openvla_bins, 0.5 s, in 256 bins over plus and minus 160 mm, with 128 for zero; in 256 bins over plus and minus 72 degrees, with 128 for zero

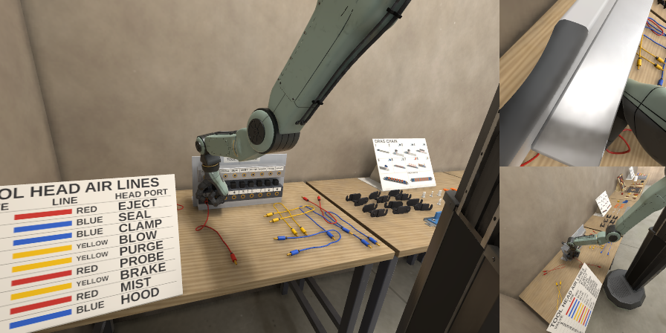R -180 151 912, -56 80 24, 81 45 38, 7, tips 21 37 128, 24 74 131, 8 53 78, -13 51 69. Base. Camera 491, 6 -94 -32

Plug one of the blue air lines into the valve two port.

146 111 114 128 128 128 20 129 131 128 128 126 128 128 128 134 128 127 132 128 128 128
